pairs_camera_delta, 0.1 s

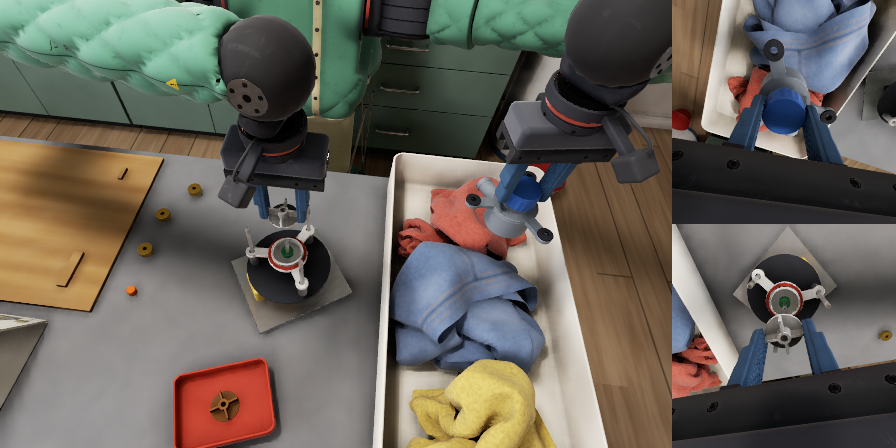R -69 -18 543, -3 57 82, -99 -11 4, 38. L 231 -41 516, -3 57 82, -100 3 -6, 40. Base. Camera 1470, 3 -57 -82

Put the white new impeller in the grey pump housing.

R: position x=-1 y=+9 z=+13 rotation rx=-0.1 ry=+0.0 rz=+0.0 grip=-38 | L: position x=+0 y=+0 z=+0 rotation rx=+0.0 ry=+0.0 rz=+0.0 grip=-10 | base forward=+0 left=+0 turn_left=+0.0
